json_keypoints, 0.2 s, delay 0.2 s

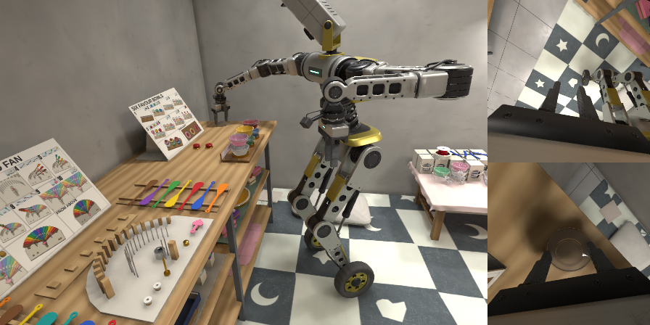R 433 -628 23, 7 -14 -99, -88 -47 0, 68. L 265 419 166, 0 0 -100, -15 -99 0, 32. Base. Camera 675 1127 552, -18 -89 -43, -97 24 -9
{"right": {"points": [424.8, -611.4, 141.5, 472.4, -607.0, 22.9, 394.4, -648.5, 23.0]}, "left": {"points": [265.3, 419.6, 286.1, 261.1, 393.5, 166.2, 268.9, 445.3, 166.1]}, "base": [0.0, 0.0, 0.000]}

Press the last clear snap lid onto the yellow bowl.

{"right": {"points": [424.8, -611.2, 141.5, 469.3, -608.5, 22.9, 397.5, -646.7, 22.9]}}
